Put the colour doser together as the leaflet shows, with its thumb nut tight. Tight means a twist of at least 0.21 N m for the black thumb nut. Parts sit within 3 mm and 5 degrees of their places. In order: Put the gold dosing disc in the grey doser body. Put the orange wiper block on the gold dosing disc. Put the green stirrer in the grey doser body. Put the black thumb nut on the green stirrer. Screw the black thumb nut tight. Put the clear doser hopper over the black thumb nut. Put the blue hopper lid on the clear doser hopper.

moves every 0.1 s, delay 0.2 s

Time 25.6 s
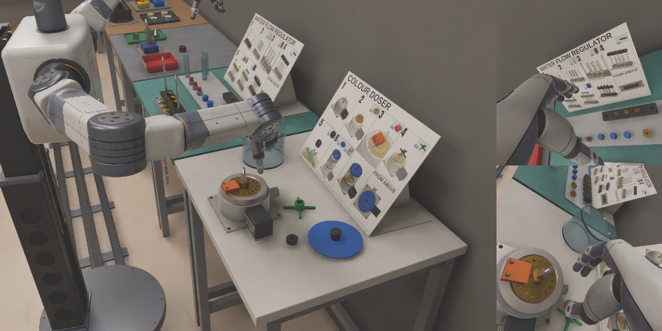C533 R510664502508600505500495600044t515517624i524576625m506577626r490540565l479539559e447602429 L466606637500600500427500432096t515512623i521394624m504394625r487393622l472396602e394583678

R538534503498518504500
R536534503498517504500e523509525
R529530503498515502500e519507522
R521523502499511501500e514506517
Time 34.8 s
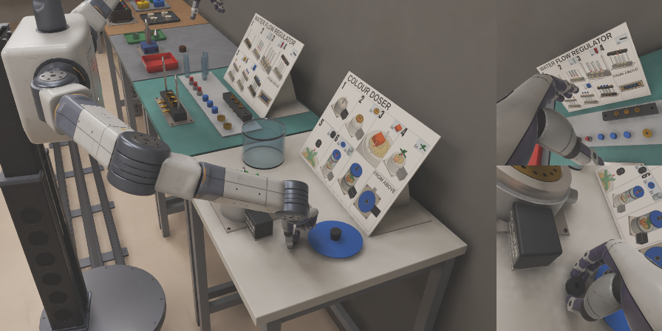C533 R526698470500600500531500595024t515526624i524565626m506565626r490540566l479539559e450616430 L466606637500600500427500432096t515512623i521394624m504394625r487393622l472396602e394583678

R500476500500488500500t501512497i499495498m500494497r500500497l501500497
R500472501500478500500t501513497i499494498m500493498r500500497l500500497
R499471502500470500500
R499470502500467500500t501515496i499493498m500492497r500500497l500500498e519492520 Le500500500
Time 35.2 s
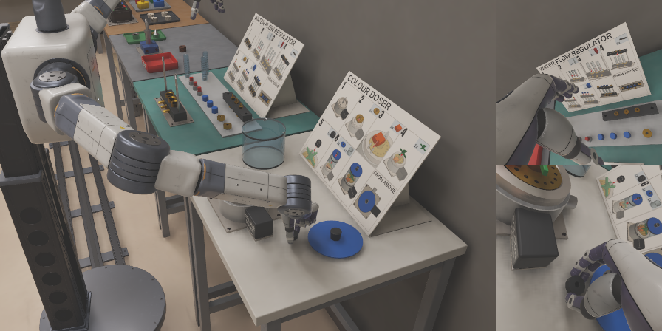C533 R526691470500600500520500598022t516528624i524565625m506565625r490540562l479539556e451614431 L466606637500600500427500432096t515512623i521394624m504394625r487393622l472396602e394583678

R497469503500466500500t501517495i499492498m499491496l500501498e520489522
R496468505500465500500r500501497
R494469507500465501500l500501498
R493470508499465501500m500492497
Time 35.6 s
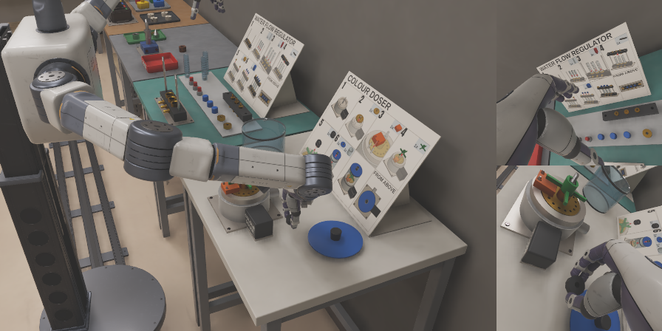C533 R525679471501600500475500597021t516528624i524565625m506564625r490540559l479540553e458611438 L466606637500600500427500432096t515512623i521394624m504394625r487393622l472396602e394583678

R492472510499466501500r499501499l500501499
R490474512499466500500e511486519
R487476515500465500500e509484517
R485479517500465500500t500517495r500501499l500501499e507486514
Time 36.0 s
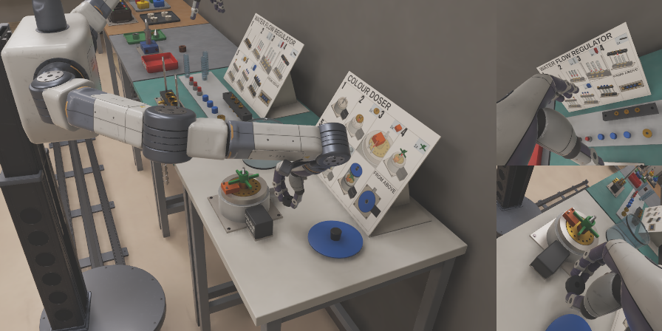C533 R522669474501600500438500578021t516528624i524565625m506564625r490541557l479540552e463608445 L466606637500600500427500432096t515512623i521394624m504394625r487393622l472396602e394583678

R483483519499466501500e505488512
R481488521499466501500e504489510
R480493522499466500500e503490508
R479496523500466500500e503493507
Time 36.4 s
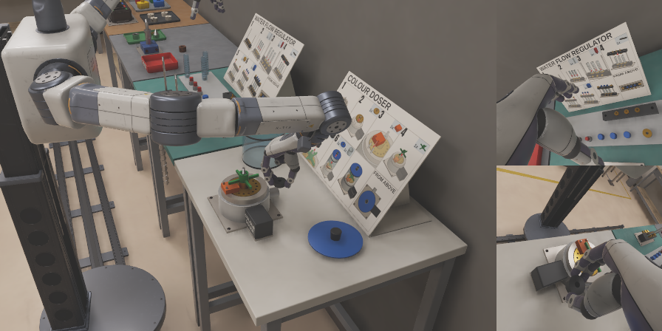C533 R517660480501600500408501540021t515528624i524565625m506564625r490542556l478542551e465603450 L466606637500600500427500432096t515512623i521394624m504394625r487393622l472396602e394583678

R479498523500466500500e504494508
R479500524500466500500e504494509
R479501524499466500500e504494510
R479501523499466501500e503493510
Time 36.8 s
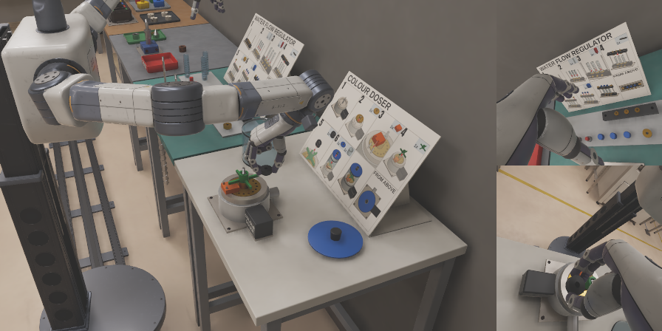C533 R509658489501600500400501493021t515528624i524565625m506564625r490542556l478542551e466599453 L466606637500600500427500432096t515512623i521394624m504394625r487393622l472396602e394583678

R479502523500467501500e503488512
R480503522500468500500e502484513
R484506518500473500500e502488512
R489511512500481500500
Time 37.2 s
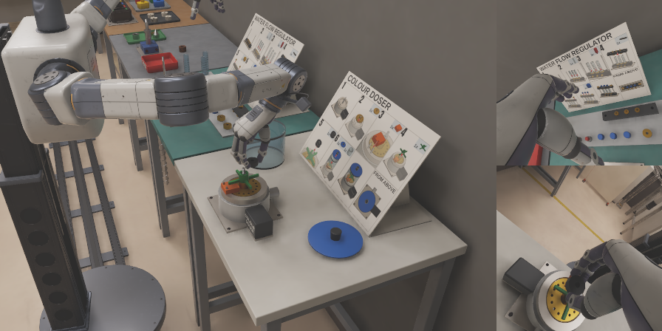C533 R499659500501600500418501443021t515528624i524565625m506564625r490542556l478542551e468594458 L466606637500600500427500432096t515512623i521394624m504394625r487393622l472396602e394583678

R495512506500490501500
hold
R500502500
hold
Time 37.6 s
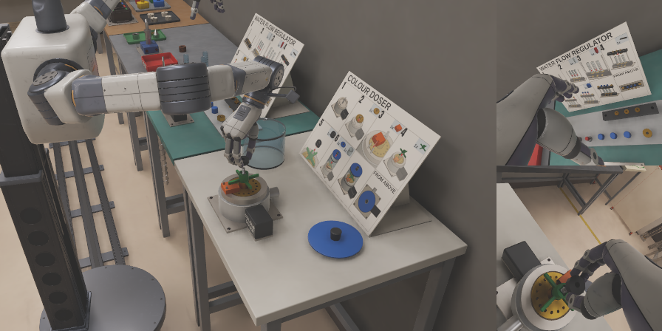C533 R496662505501600500434501425021t515528624i524565625m506564625r490542556l478542551e469594461 L466606637500600500427500432096t515512623i521394624m504394625r487393622l472396602e394583678

hold
R500505500
R501510500499500500500
R501513500
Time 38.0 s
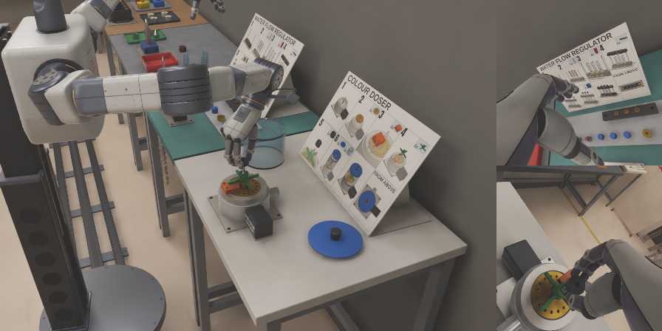C533 R495662505501600500433501425021t515528624i524565625m506564625r490542556l478542551e469594461 L466606637500600500427500432096t515512623i521394624m504394625r487393622l472396602e394583678

R500512500
R499509500
hold
hold
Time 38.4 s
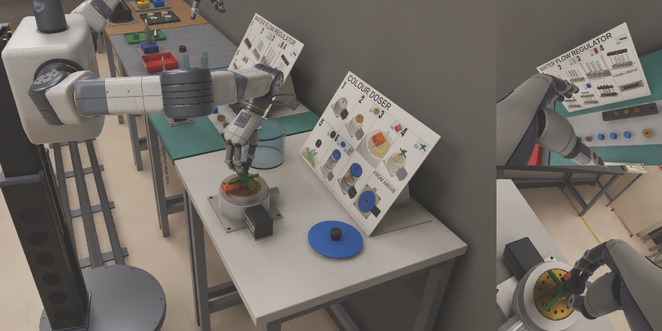C533 R496667505501600499433500425021t515528624i524565625m506564625r490542556l478542551e470596461 L466606637500600500427500432096t515512623i521394624m504394625r487393622l472396602e394583678

R500502500
R500502500500500500500
R500501500500512500500
R500501500500533500500e499504495
R500501499501550500500
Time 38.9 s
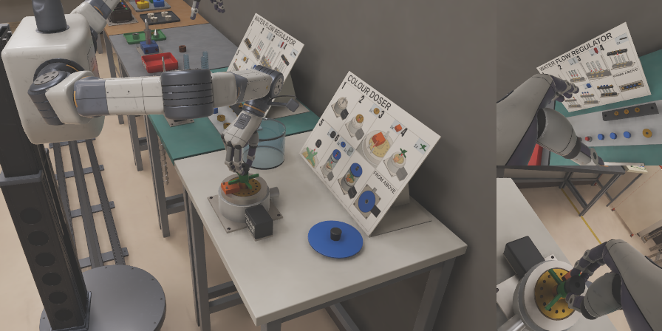C533 R496667505501600499433500425021t515528624i524565625m506564625r490542556l478542551e470596461 L466606637500600500427500432096t515512623i521394624m504394625r487393622l472396602e394583678

R499501499501556500500e493507480
R499500499501558500500
R499500500500558500500e486503471
R499500500500558500500
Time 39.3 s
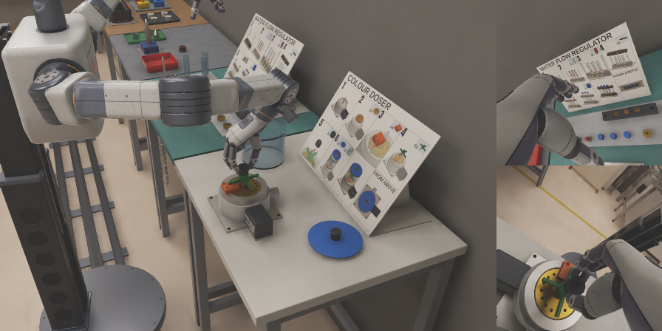C533 R496667505501600499401501483021t514528624i524565625m506564625r490542556l478542551e467599454 L466606637500600500427500432096t515512623i521394624m504394625r487393622l472396602e394583678

R499500500501558500500t503517495r500501500e476502461
R500500500501558500500
R500500500501558500500e468502459
R500500499501558500500
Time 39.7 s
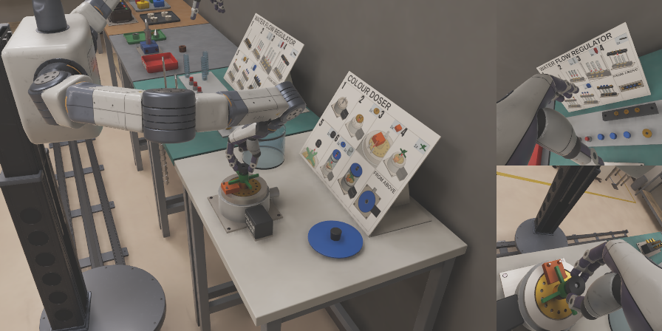C533 R496667505500600498419501558021t514528624i524564625m506564625r490543556l478542551e458600440 L466606637500600500427500432096t515512623i521394624m504394625r487393622l472396602e394583678

R499501499501558500500e462501462
R499501500501556500500
R499500500501550499500
R500500500501546499500
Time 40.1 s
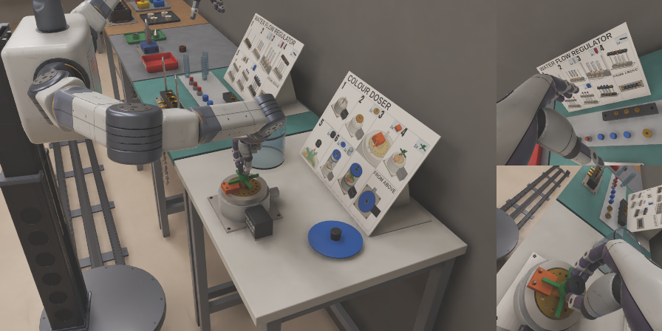C533 R496667504499600499485501599021t515528624i524565625m506564625r490543556l478542551e444601426 L466606637500600500427500432096t515512623i521394624m504394625r487393622l472396602e394583678

R500501500501543500500
R499501500500540500500i498492497e484508488
R499501500500539500500e489513491
R499501500500539500500e495515495
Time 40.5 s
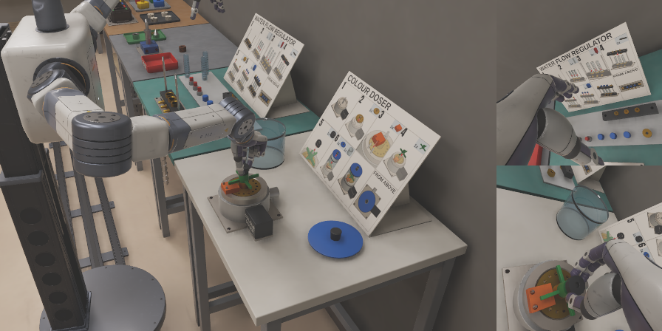C533 R496667504499600500546501589021t515528624i524565625m506564625r490543556l478542551e436602420 L466606637500600500427500432096t515512623i521394624m504394625r487393622l472396602e394583678

R499500500500540500500
R500500500500542499500
R500500500500545499500
R500500500500549500500
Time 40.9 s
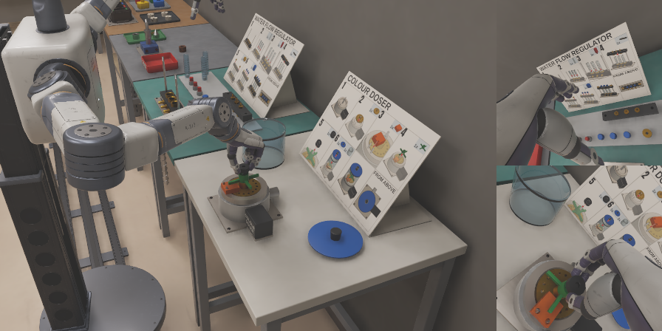C533 R496667504499600501585501553021t515528624i523565625m506564625r490543556l478542551e436605420 L466606637500600500427500432096t515512623i521394624m504394625r487393622l472396602e394583678

R500501500500552500500
R500501500499555500500
R500500500499557500500e545489547
R500500500499558501500
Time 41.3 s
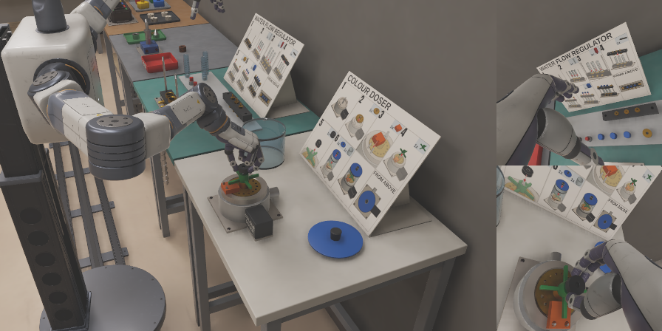C533 R496668505500600502600500497021t515528624i523565625m506564625r490543556l478542551e445604426 L466606637500600500427500432096t515512623i521394624m504394625r487393622l472396602e394583678

R500500500499558501500
R500501500499558501500e529488547
R500501500499558501500e522475546
R500500500499556501500e515472540
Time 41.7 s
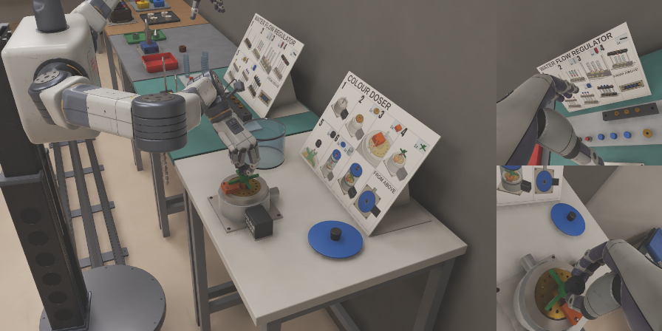C533 R496668505501600502561500420021t515528624i523565625m506564625r490543556l478542551e463600448 L466606637500600500427500432096t515512623i521394624m504394625r487393622l472396602e394583678

R500500500499540501500e509483527
R500500500500519501500
hold
hold
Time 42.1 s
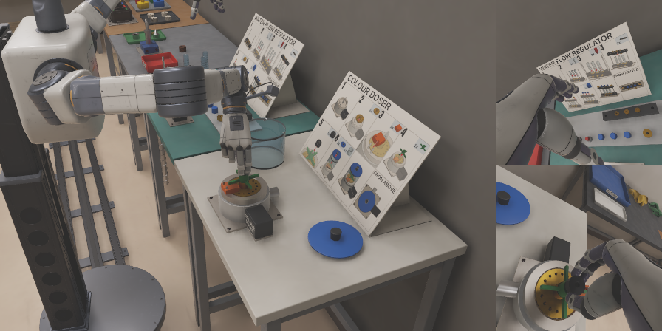C533 R496668505502600500503500400021t515528624i523565625m506564625r490543556l478542551e468593458 L466606637500600500427500432096t515512623i521394624m504394625r487393622l472396602e394583678

hold
R500500500499499500500t501510498i500495499m500495499
R500500499499495500500t500502500i500499500m500499500
R500500499500477500500t500498500i500502500m500502500
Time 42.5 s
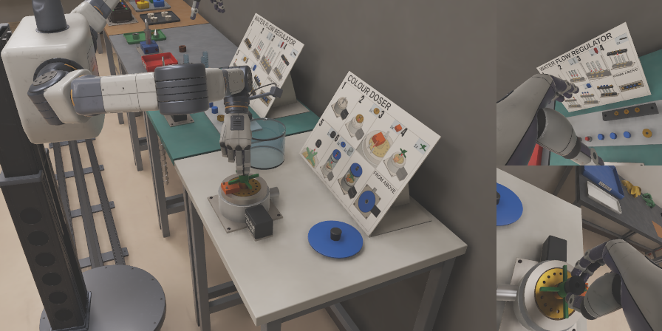C533 R496668505501600500500500400021t515528624i523565625m506564625r490543556l478542551e468593459 L466606637500600500427500432096t515512623i521394624m504394625r487393622l472396602e394583678

R500501499500459500500t500497500i500504500m500504500e489493481
R500501500500447500500t499494500i500506500m500508500r500499501l500499501
R500500500500444500500i500506501m500507500r500500503l501497503
R500499500500443500500t500497500i500502501r500499504l500499504e473500457
